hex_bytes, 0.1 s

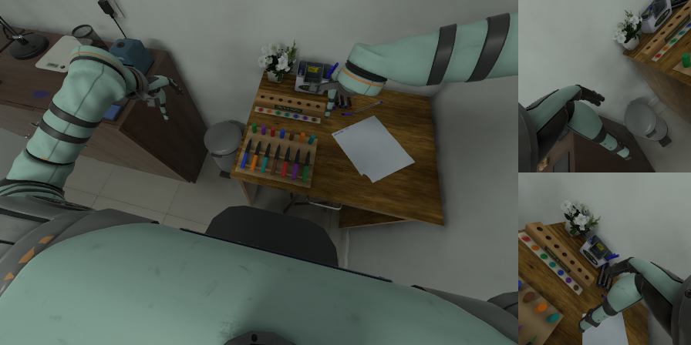R 190 395 367, 1 100 0, 22 0 97, 81, tips 13 -10 103, 18 89 104, 3 89 105. L -267 406 373, 1 100 0, -22 0 -98, 81, tips 13 10 103, 18 -89 104, 3 -89 105. Base. Camera 578, -2 94 35, 100 2 0

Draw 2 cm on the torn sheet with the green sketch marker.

7F78028038008008000008008008008008008008008008008097FF7FD8008008000008008008008008008008008008007E3823803
